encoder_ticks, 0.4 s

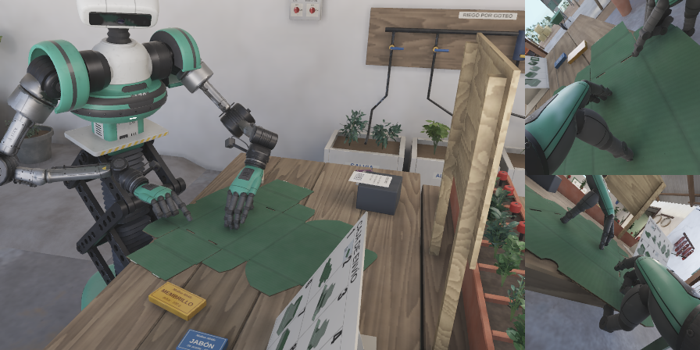R joints -11 40 -38 132 -43 -50 69, 389 -108 774, 50 5 -87, 86 9 50, 43, tips 16 17 106, 18 108 123, 6 44 74, -10 41 66, -22 39 59. L joints 47 20 -42 84 64 -74 -43, 523 15 796, 1 -1 -100, -19 98 -1, 96, tips 16 12 123, 21 -106 124, 4 -106 125, -13 -107 122, -28 -104 102. Torso joints 231. Base. Camera 1288 -780 1406, -60 69 -41, 76 65 0
1920,2502,1611,3545,1555,1480,2829,43,16,17,106,18,108,123,6,44,74,-10,41,66,-22,39,59,2584,2275,1572,3000,2778,1209,1557,96,16,12,123,21,-106,124,4,-106,125,-13,-107,122,-28,-104,102,231,0,0,2048

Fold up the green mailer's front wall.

1936,2510,1616,3577,1616,1447,2786,43,16,17,107,18,108,123,6,44,74,-10,41,66,-21,39,59,2587,2272,1567,2993,2773,1206,1560,96,16,12,123,21,-106,124,3,-108,125,-13,-107,122,-28,-104,102,230,0,0,2048
